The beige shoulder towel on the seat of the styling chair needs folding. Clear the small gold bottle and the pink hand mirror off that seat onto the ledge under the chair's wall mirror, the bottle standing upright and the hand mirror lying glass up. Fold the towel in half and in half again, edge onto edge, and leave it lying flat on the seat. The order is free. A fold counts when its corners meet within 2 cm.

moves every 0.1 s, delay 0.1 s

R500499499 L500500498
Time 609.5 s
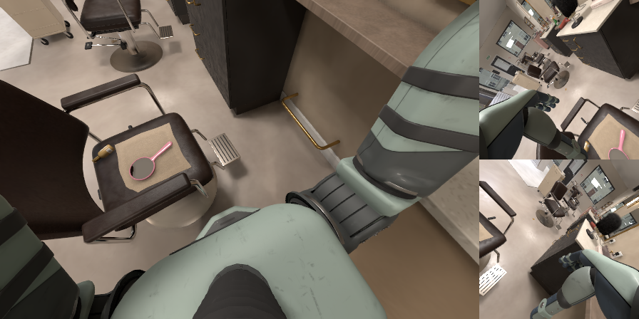C564 R511525367500600500457500590080t513490603i518589604m503590605r489590602e558504298 L424506342499600500543500410081t513510603i518411604m503411605r489410602e445512266

R500502499 L500503498e499504501
R499509498e499510501 L500510498e499511501
R499516498e499517501 L500517498e499518501
R500519499e498520501 L500520498e499522502
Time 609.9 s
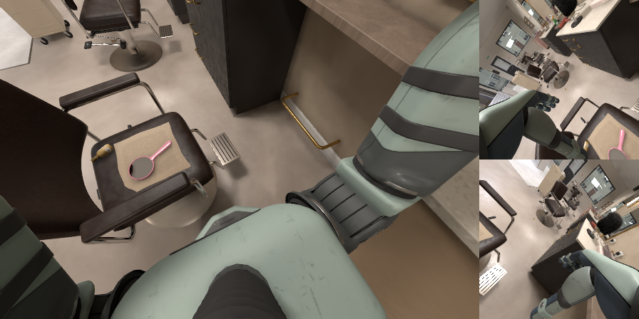C564 R511526367500600500457500590080t513490603i518589604m503590605r489590602e558504299 L424506342499600499543500410081t513510603i518411604m503411605r489410602e445512266

R500516499e498518501 L500517498e499519502
R500508498e498510501 L500509498e499511501
Le499504501
hold
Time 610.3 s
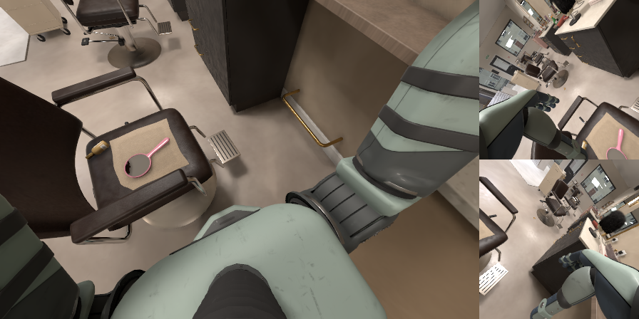C564 R511525367500600500457500590080t513490603i518589604m503590605r489590602e557504299 L424506342499600500543500410081t513510603i518411604m503411605r489410602e445512266

hold
hold
L486513500501497501500t500498501i500502501m500502500r500503500
L472525500501495503500t500495501i500506501m500506500r500506500
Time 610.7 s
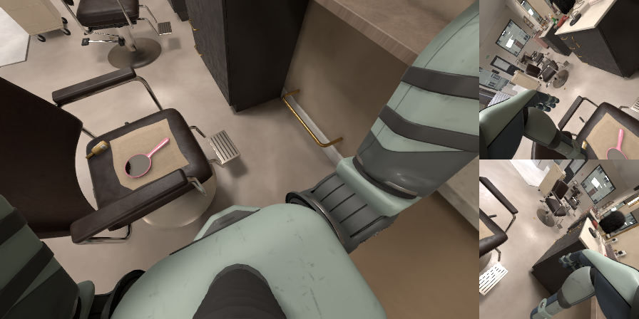C564 R511525367500600500457500590080t513490603i518589604m503590605r489590602e558504298 L422508342499600500545500411081t513510603i518411604m503411605r489411602e446510264

L465531498501493505500t500491501i500509501m500509500r500509500
L462534500501492505500t500490500i500510500m500511500r500510500
L460536501501492505500t500492500i500507500m500506500r500506500
L460536501501492505500t500487501i500506501m500504500r500506500
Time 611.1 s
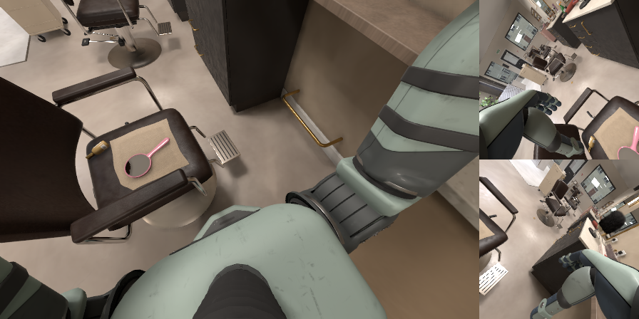C564 R511525367500600500457500590080t513490603i518589604m503590605r489590602e558504299 L403524343491600501555505417062t513498604i518424605m503422605r490422602e444506258

L460535501501492505500t500499500i500501500r500501500
L461535501501492504500t500499500i500502500m500504500r500503500
L460536501501492504500t501485499i500508500m500505500
L460535501501492505500t500500499i500499500m500501500
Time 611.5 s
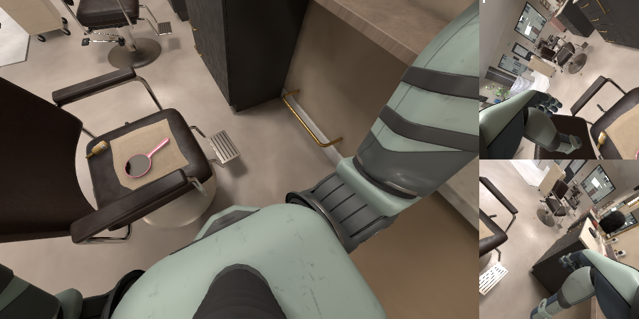C564 R511525367500600500457500590080t513490603i518589604m503590605r489590602e558504299 L388538344486599500563509423053t513492605i518427606m503426605r490425602e438507258

L461536501501493505500t500495500i500503500m500503500r500501500
L463538501501493505500t499508500i500497499m500499500
L466540501501493504500m499500500
L469542501501494503500m500499500
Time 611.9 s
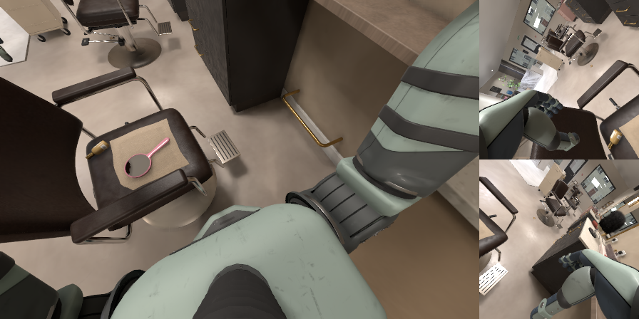C564 R511525367500600500457500590080t513490603i518589604m503590605r489590602e558504299 L372554345479598500570515430053t513493605i518427605m503426605r490426602e432512263

L472545501500495503500i500499500
L476547500500495503500
L480549500501496503500
L483550500501497502500
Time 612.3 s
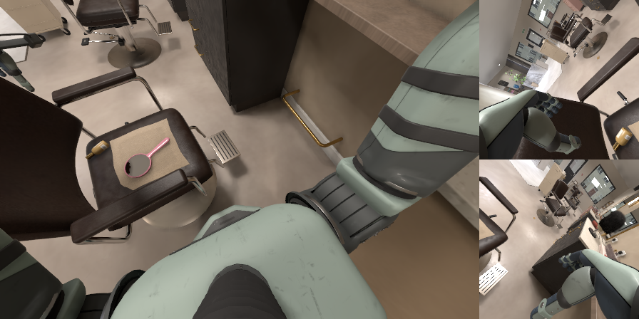C564 R511525367500600500457500590080t513490603i518589604m503590605r489590602e558504298 L360575345475597498574518435056t512495605i518426605m503426605r490426602e425519268

L486551500501498501500
L489552500500498501500
L491552500500498501500
L491551500
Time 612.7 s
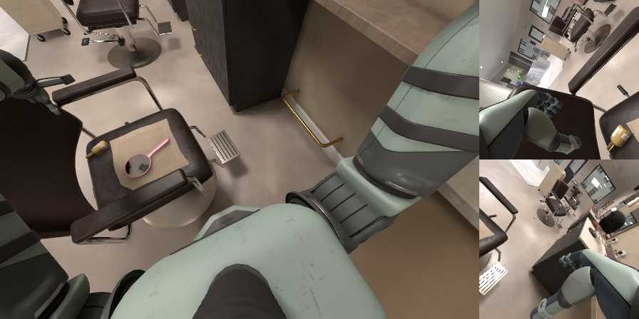C564 R511525367500600500457500590080t513490603i518589604m503590605r489590602e558504298 L355597346474596498576519438056t512495605i518426605m503426605r490426602e420529273

L491552499501499501500
L491552499501498501500
L491553499500498501500
L490552500500498501500
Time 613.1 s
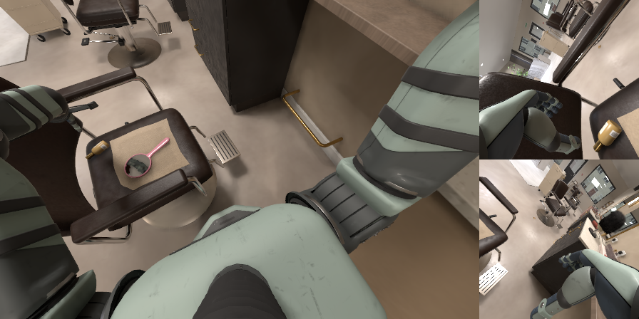C564 R511525367500600500457500590080t513490603i518589604m503590605r489590602e558504298 L351620346473596497577520440056t512495605i518426605m503426605r490426602e415543279

L490552499
L490552499501499501500
L493538499
L498517499500500501500
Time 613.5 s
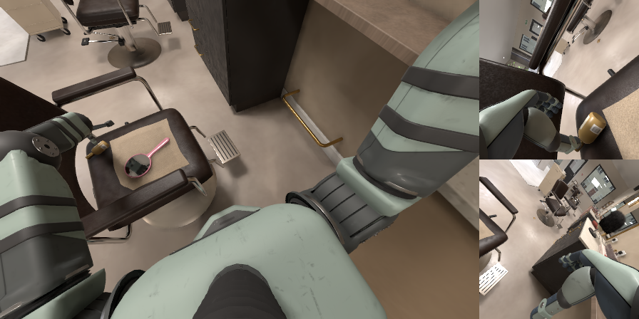C564 R511525367500600500457500590080t513490603i518589604m503590605r489590602e558504298 L347641346472596497578521441056t512495605i518426605m503426605r490426602e413561282

hold
hold
hold
R500500500
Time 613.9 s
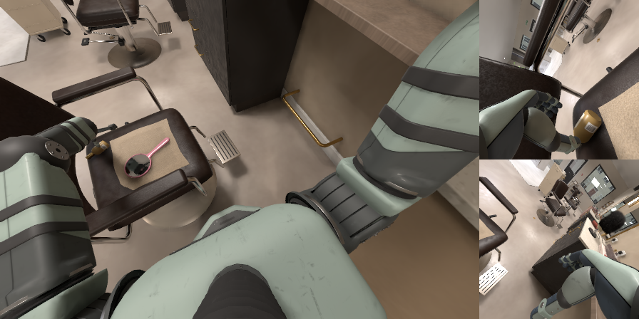C564 R511525367500600500457500590080t513490603i518589604m503590605r489590602e558504298 L347642346471596497578522441056t512495605i518426605m503426605r490426602e413562283

hold
L501498499
hold
hold
